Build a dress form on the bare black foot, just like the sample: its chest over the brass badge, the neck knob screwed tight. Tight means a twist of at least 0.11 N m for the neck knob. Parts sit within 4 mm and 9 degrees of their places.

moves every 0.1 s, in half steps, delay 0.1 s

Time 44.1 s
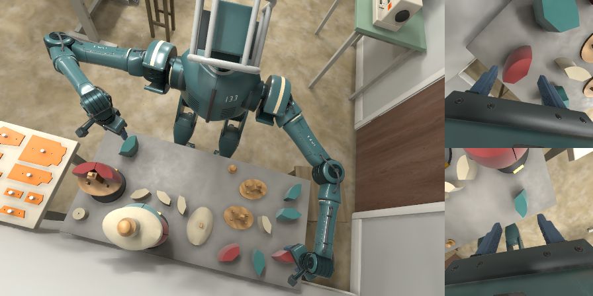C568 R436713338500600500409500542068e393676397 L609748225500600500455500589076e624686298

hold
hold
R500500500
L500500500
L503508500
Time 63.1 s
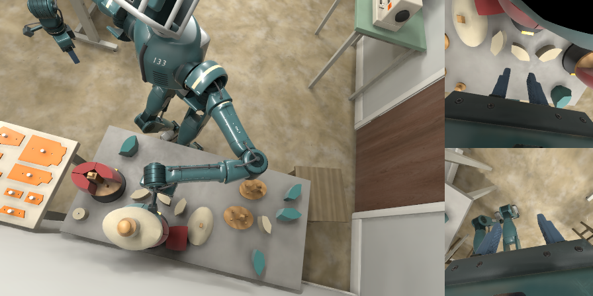C568 R380713420500600500440500580068e371677493 L477723288500600498407501538028e551676300

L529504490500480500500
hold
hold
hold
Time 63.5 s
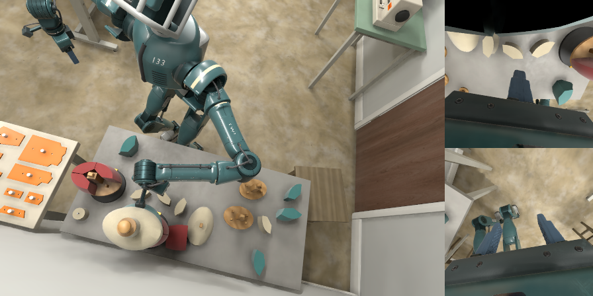C568 R381713420500600500440500580068e371676493 L475723289500600499410501543000e549676299

hold
L512506495493500501540
L522516488487500504540
L534528478476498506540
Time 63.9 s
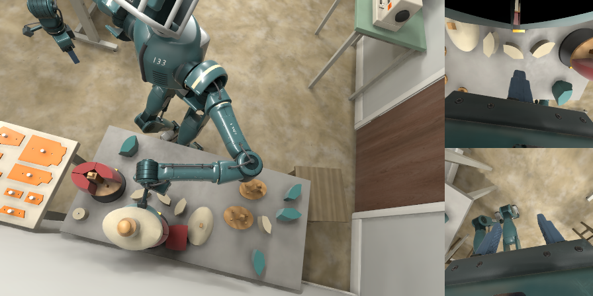C568 R380713420500600500440500580068e371676494 L476724288500600495410502543005e552677300

L549540467466498507540
L562550458457496509540
L567556451451496509540
L561558448453496507540
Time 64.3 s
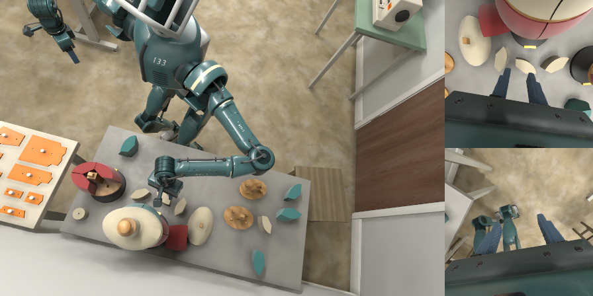C568 R380713420500600500440500580068e371676494 L485732282495596473409507540036e563679306

L551558443454496506540
L535558440459496505540
L520558442466498504540
L507552448476500503533
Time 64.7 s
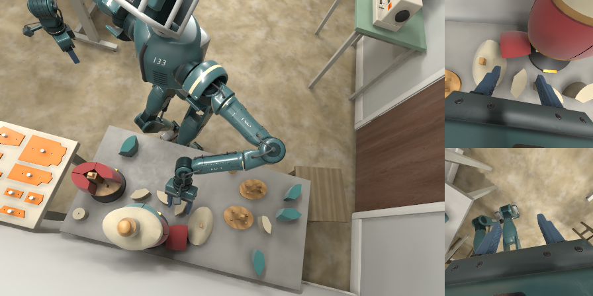C568 R380713420500600500440500580068e371676494 L497746268493580440407516533077e571681314

L500544455487500501500
L496532469
L497518481
L499508493
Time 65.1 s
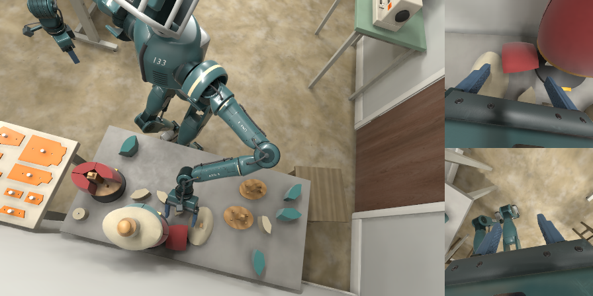C568 R380713420500600500440500580068e371676494 L497755260492574433407519531105e568682311

hold
L500500500
hold
L500500500499498501492
L496508498494490503500
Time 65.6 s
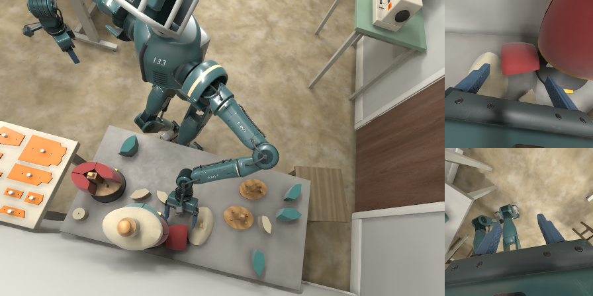C568 R380713420500600500440500580068e371676494 L497755259493574433407518531105e568683311

L490518495493482504500
L491524490494480503500
L495528483494484503500
L497528476496490501500
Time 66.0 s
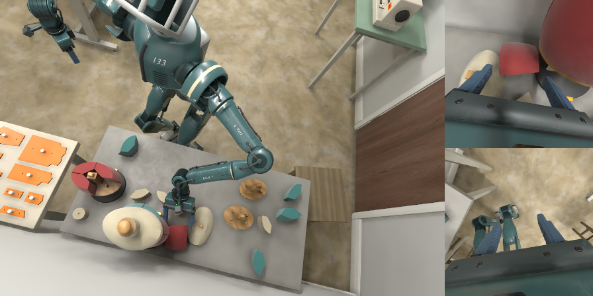C568 R380713420500600500440500580068e371676494 L495759258499571429403518519097e561686306

L500526473
L500520479
L499514487
L497506494500502503500
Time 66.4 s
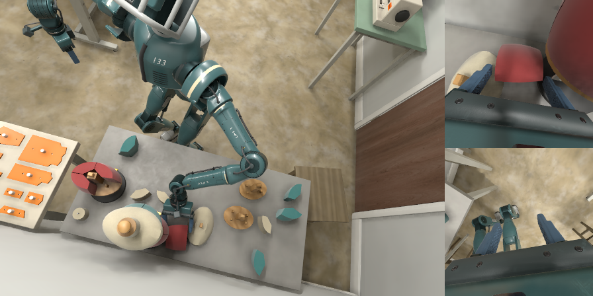C568 R380713420500600500440500580068e371676494 L495764253501570428403518515097e558688304

L497502497501504504500
hold
L500498500
hold
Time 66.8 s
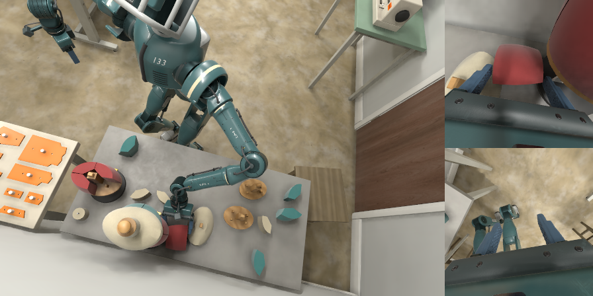C568 R380713420500600500440500580068e371676494 L495765252499570429403516517097e559688305

L500500500500500500460
L500500500500500500460
L500500500500500500460
L499500501500502500460
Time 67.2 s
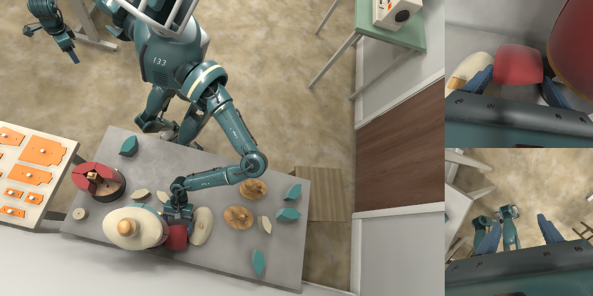C568 R380713420500600500440500580068e371676493 L495765252499570429403516517087e559688305

L499500501500502500490
L499500501500500500490
L499500501500500500490
hold
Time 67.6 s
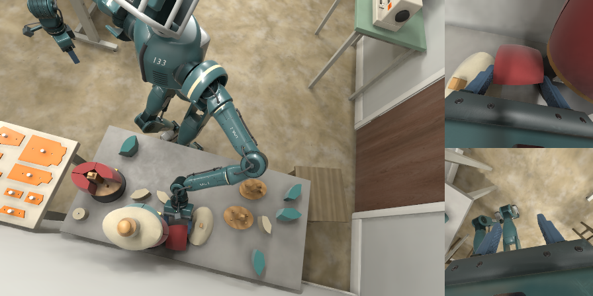C568 R380713420500600500440500580068e371676494 L495765252499570429403516517086e559688305

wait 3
L500494506
L502484511
L506476513
L510472515
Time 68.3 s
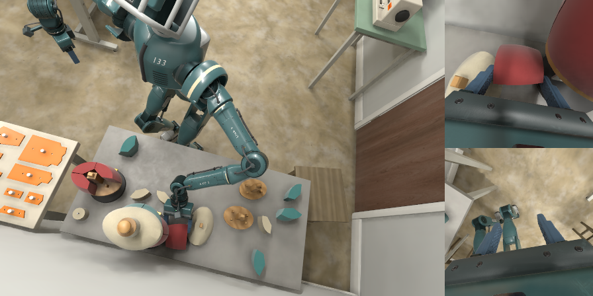C568 R380713420500600500440500580068e371676494 L495762254499570429403516518086e561686306

L517468517
L524462518
L530454516
L533446513
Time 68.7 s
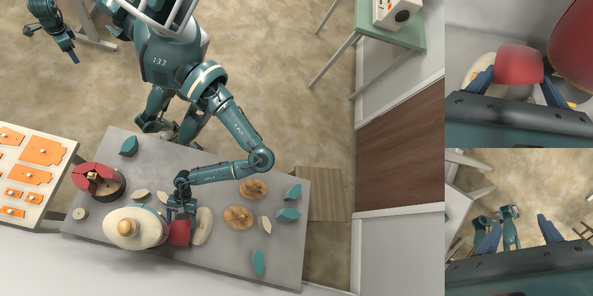C568 R380713420500600500440500580068e371676494 L500755258499570429403516518086e568683311

L535440509e544484541
L528442504e539490538
L518456500e527494527
R500500500 L510470499e513496515
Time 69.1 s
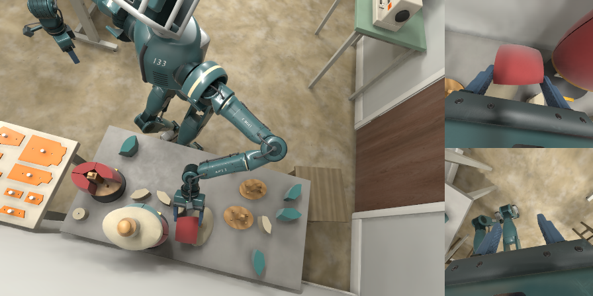C568 R380714420500600500440500580068e371677493 L506744259498570429403516518086e575680317

L504486499e505498506
Le501500501
hold
hold
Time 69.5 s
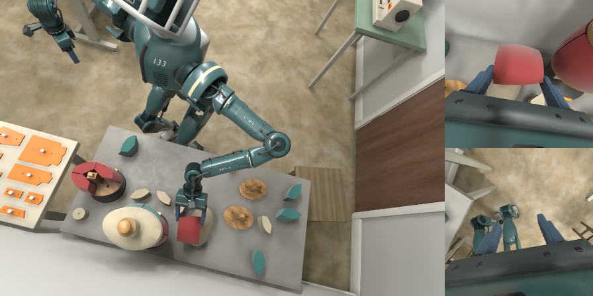C568 R380713420500600500440500580068e371677493 L507740259499570429403516517086e577680320

B500501501
B500505509
B499512523
B499520538
B498526549
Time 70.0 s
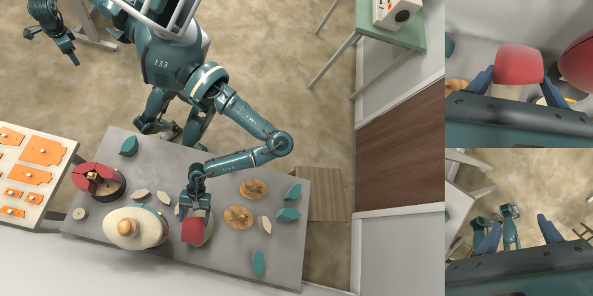C568 R383714414500600500437500577068e370677483 L517740258502570429402516513086e586680322

B498529555
B498529554
B498526548
B498520538
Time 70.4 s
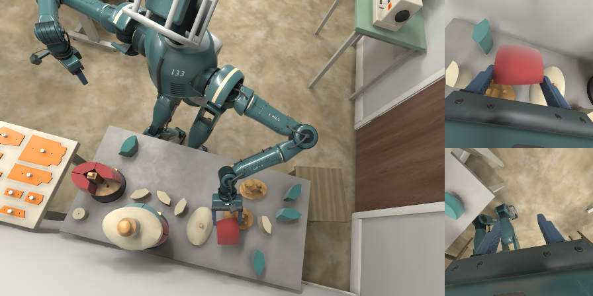C568 R393713392500600500426500568068e371677462 L548740258512570430401516499086e605680330

B499511523
B500505511
B503506512
B505514526
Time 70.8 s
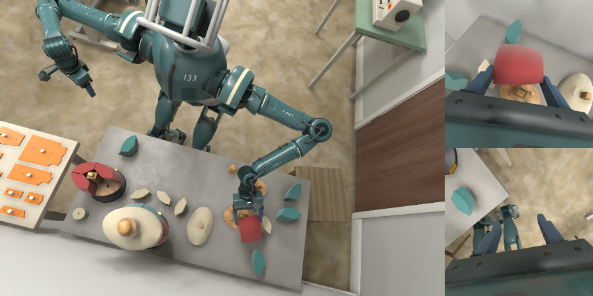C568 R400714381500600500421500561068e372677447 L566740259518570431402516491086e618680336

B507522541
B509528552
B509530555
B509529553
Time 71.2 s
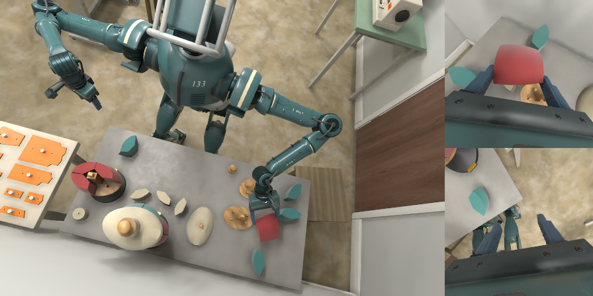C568 R412714361500600500414500551068e376677420 L591740261527570434404516478086e635680346

B508525544
B506517531
B502509516
hold
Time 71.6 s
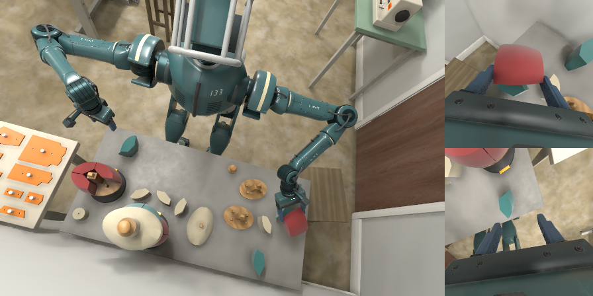C568 R425713344500600500409500540068e381677403 L615740266534570437407516468086e645680353

hold
hold
hold
hold
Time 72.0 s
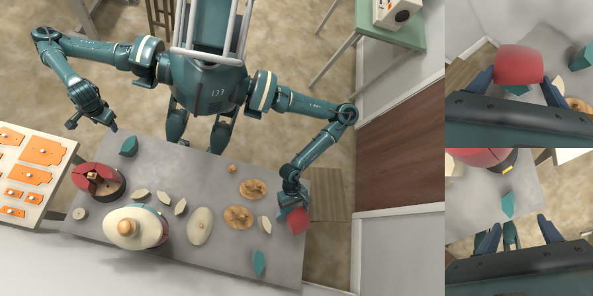C568 R425714344500600500408500540068e381677402 L615740266534570437407516467086e646680353

hold
L490498506504504504500
L476498516511510512500
L455496524516520518500
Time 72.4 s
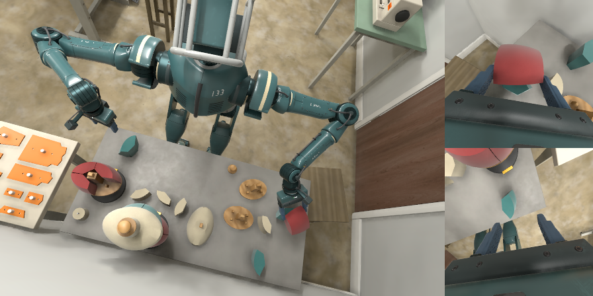C568 R425714344500600500408500540068e381677402 L613740268529574439405513471086e646679355

L435496529520526522500
L426496528521528524500
L426496526517528522500
L428496524514526522500
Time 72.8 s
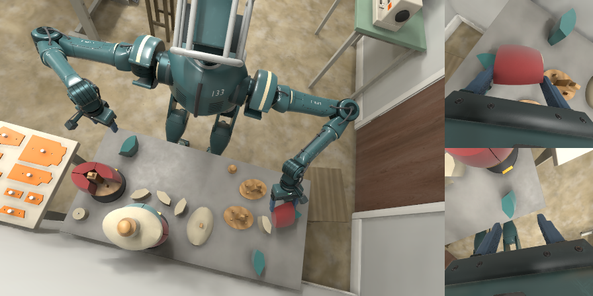C568 R425714344500600500408500540068e381677402 L598739274504585447400500491086e647679357

R501500499 L424496523513528523500
R510496494500506500500 L412494525513532526500
R521488484500516500500 L401492530514536528500
R538478471500528500500 L403488530514534528500
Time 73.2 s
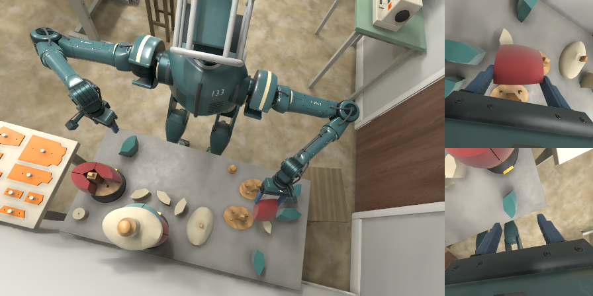C568 R428712342500600500411500545068e381676398 L579738279476588458403480514086e646679354

R555468459500542500500 L412486528511532528500
R572460449500554500500 L423486525510528526500
R586454440500562500500e528450376 L429486523510524523500
R589452434499564499500e542442382 L431486524510524523500
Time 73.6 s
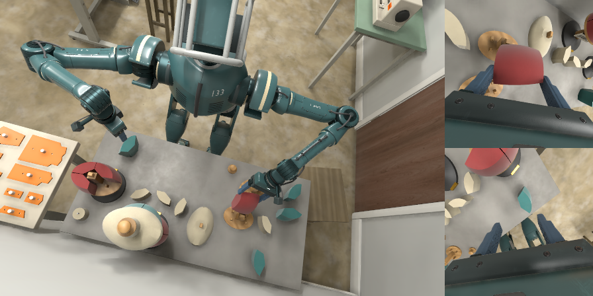C568 R443704331499600500434499575068e385668375 L561735285452584472413461531086e645680348

R590452433499566499500 L422482530508524527500
R590454433499568499500 L403476536511528533500
R589456434500566500500 L387472536515532540500
R589456434499566499500 L379472538519530545500e471516429
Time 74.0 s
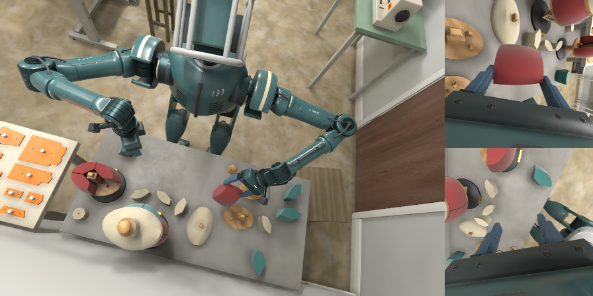C568 R460695319500600500472500596068e394659357 L544730291433573488430442542086e643682342

R590458436499566499500 L376470538521528548500
R580470442499560499500e577454448 L379462533523522549500
R571484447499554499500 L378458528527518551500
R553508458499542499500 L385460522528512550500
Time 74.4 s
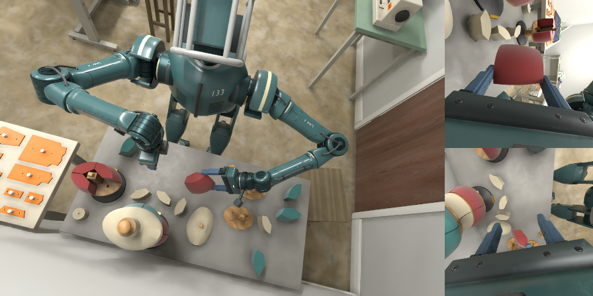C568 R480687305500600500523500597068e415646340 L514722299409539516469413539086e631690321

R537530467499532499500 L394468517529508544500e433592452
R521548479497520500500 L414476512525504537500e439598474
R512558489500510500500 L436482509522500528500e451588493
R504548496 L459486505517498519500e466562501
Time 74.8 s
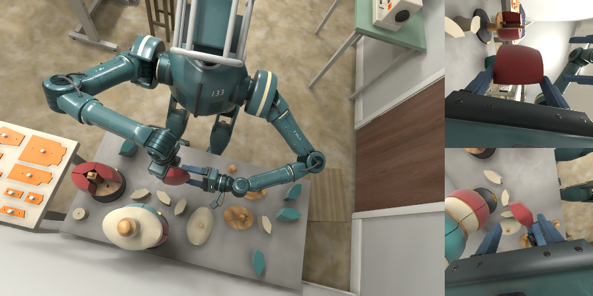C568 R486695300500600500538500592068e420647336 L496717301404512524495403524086e621704315

R500530500499500499500 L477492502511498512500e479538503
R499514501 L490498501
L496500501501500501500
hold
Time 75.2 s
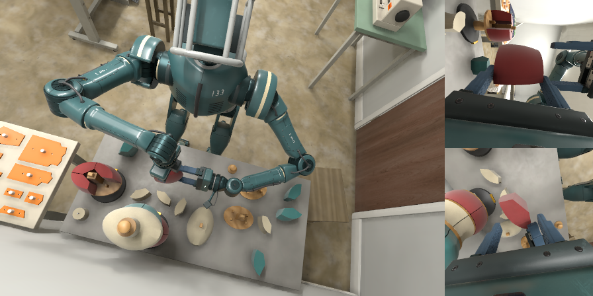C568 R486700300500600500539500592068e420651335 L492715302403503524502402518086e616714315

L500500500
R499502501
R497510500
R496520498
R496526498500500497500
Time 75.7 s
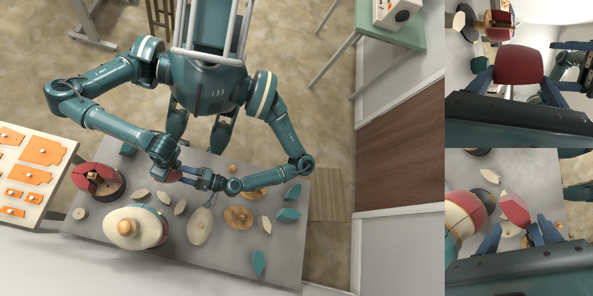C568 R486701300500600500539500592068e419651335 L492715302403503524502402518086e616714315

R497528500
R499522499
R500514500
R500506500
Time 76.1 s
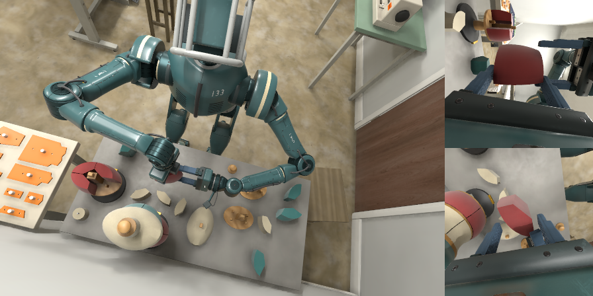C568 R485707299502600500539500592068e418654334 L492715302403503524502402518086e616714315

hold
hold
R500500500500500500460
R500500500500500500460
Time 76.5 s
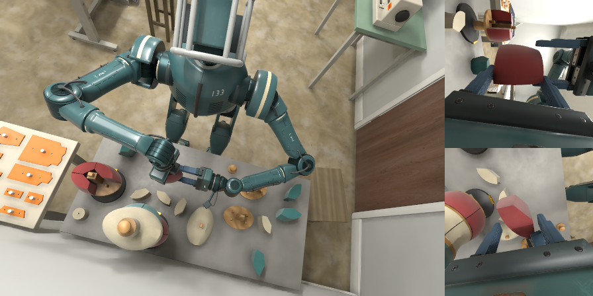C568 R485708299502600500539500592068e418655334 L492715302403503524502402518086e616714315

R500500500500500500460
R500500500500500500460
R499500499500500500460
R499500499500500500490
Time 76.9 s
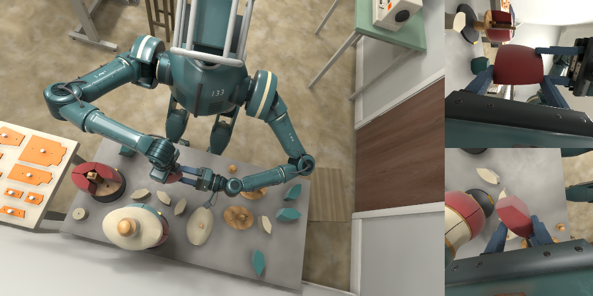C568 R485708300502600500539499592046e418655334 L492715301403503523501402517086e616714315

R499498499499500501490
R499498499499500501490
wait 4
L501500501500502500520
hold
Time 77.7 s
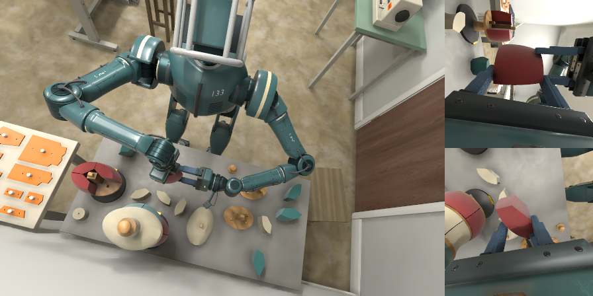C568 R485707300502600500539499592046e418654334 L492715301403502523502402518086e616714315

R500500500
hold
hold
hold
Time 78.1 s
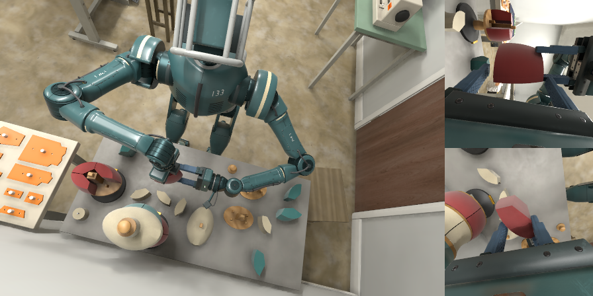C568 R485707299501600499539500592046e418654334 L492715302403502524502402518106e616714315

L507500499
L523502496e514508519
L543502491e525514534
L559500485e533512540
L562498482e533508540
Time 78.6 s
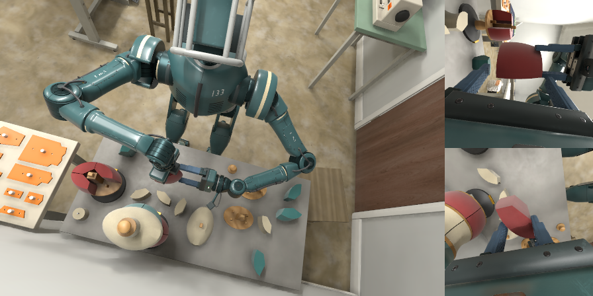C568 R485707299501600499539500592046e418654334 L498715300403503524502402518106e621716321

L552498483e525506534
L539500487e517506525
L524500494e510506518
L514500498e505506512
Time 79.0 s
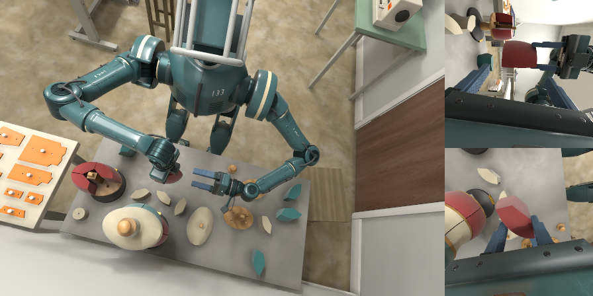C568 R485707299501600499539500592046e418654334 L508715297403503524502402518106e624716326

Le501502504
hold
hold
R488500495500498500500 L502498509495506497500
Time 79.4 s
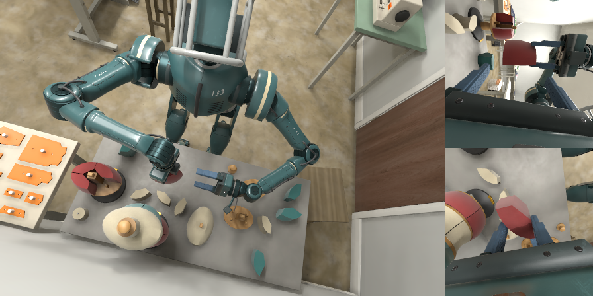C568 R485707299501600500539500592046e418654334 L510715297403503524502402518106e625717327

R470500487500494500500 L506496522485514492500
R439500477500490500500 L513496539473524484500
R413498468501488501500 L523500552463534474500
R395498460501484501500 L537506553455538465500
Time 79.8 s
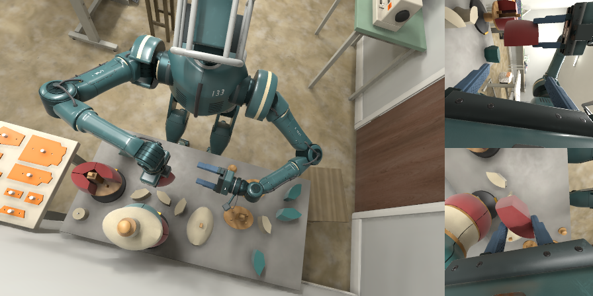C568 R473707295501600500532500595046e411657338 L513714305410520538495407536106e626712324

R389502457499482501500e457512536 L554514546451538460500
R386506460499482501500 L573522531453534456500
R389508465500484503500 L585522518454530455500
R394518474500486503500 L600518504453526451500
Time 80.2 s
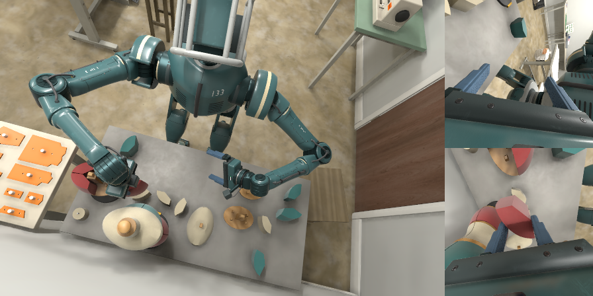C568 R448708286501600500520500598046e403661345 L528718312434561544481430569106e629700322

R404528489499490501500 L611512495455522446500
R422536505499492501500 L623506487456516445500
R439540519 L626498482456510445500
R459540526 L617488481462502451500
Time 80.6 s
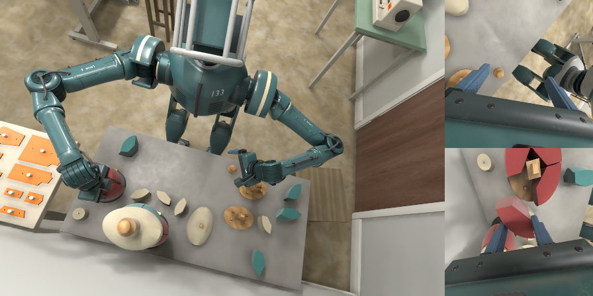C568 R432715285500600499514501599046e397665350 L550720311465590527471462588106e634692326

R469536525 L603482480467498457500
R479526521 L583482485474498465500
R488516516 L566484490479498473500
R494508508 L544488495487496482500
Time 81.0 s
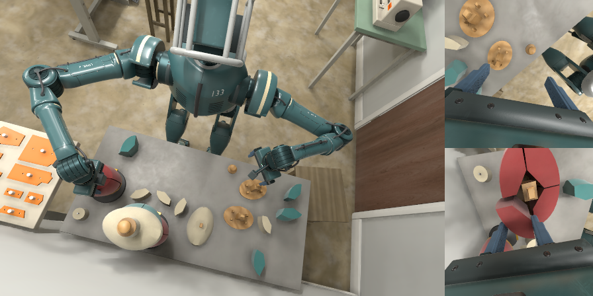C568 R426722291500600499514501599046e391669358 L572716307495600503462496593106e640683335

L526492499494498490500
L513498499497500494500
L504500499499500499500
hold
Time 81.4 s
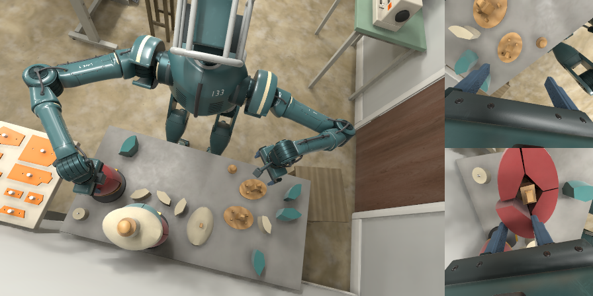C568 R425722291500600499514501599046e391669358 L576715307500600500461500592106e641682337

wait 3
R499502501
R497506505
R497508505501498501500
R499508501
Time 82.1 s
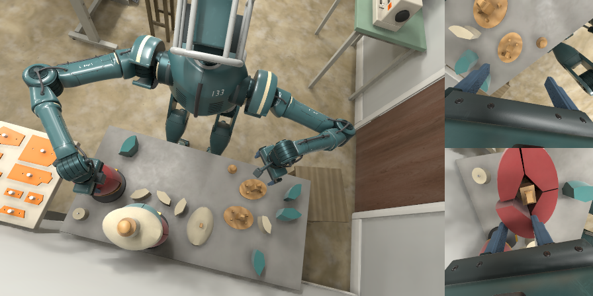C568 R425723291500600499514501599046e391669358 L576715307500600500461501592106e641682337

R499508499
R499508499
R499508501
R499508501
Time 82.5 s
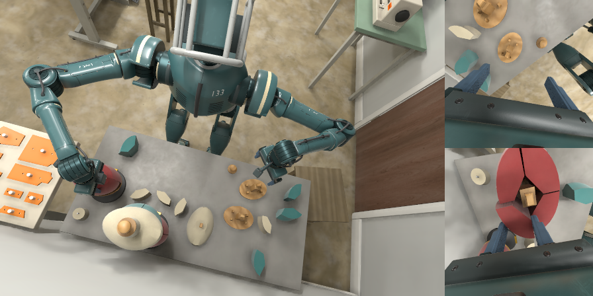C568 R425724291499600500513500599046e391670358 L576715307500600500461500592106e641682337

R497508500500500500500
hold
R500500500500500500517
hold
